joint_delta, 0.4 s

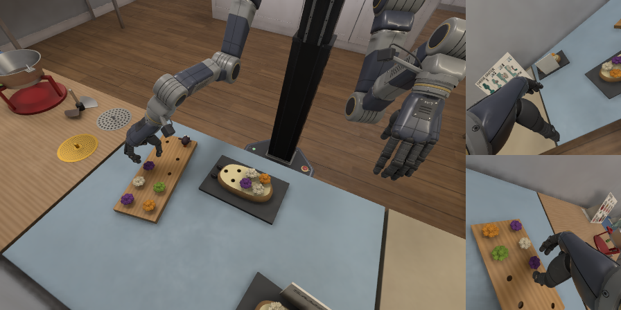R joints 5 40 -4 62 -23 -75 45, 640 -299 95, 0 0 -100, 70 -71 -1, 46, tips 15 16 124, 24 77 126, 7 78 125, -10 40 66, -21 39 60. L joints 16 35 4 114 11 -114 -13, 470 295 269, 0 0 -100, -100 0 0, 96, tips 15 12 123, 21 -106 124, 4 -106 125, -13 -107 122, -28 -104 102. Torso joints 645. Base. Camera 926 132 663, -57 -27 -78, -45 89 2

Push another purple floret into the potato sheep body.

R514498503471500538499499t500500500i500501500m500500500r500500500l500500499 B500500500
